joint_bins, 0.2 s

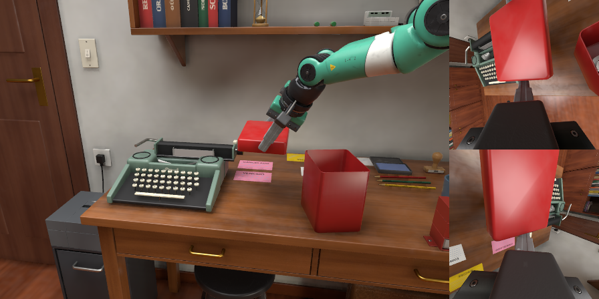R joints -2 14 60 8 -36 -104, 473 -165 214, 62 10 -78, 76 15 63, 0. L joints -23 16 58 2 -40 -63, 431 8 209, 51 -25 -83, -86 -16 -48, 0. Torso joints 551. Base. Camera 205 765 497, 38 -85 -36, -92 -40 -1

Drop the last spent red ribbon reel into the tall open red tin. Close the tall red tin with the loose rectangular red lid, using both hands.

128 128 127 128 129 128 0 128 129 127 128 129 128 1 142 128 128 128
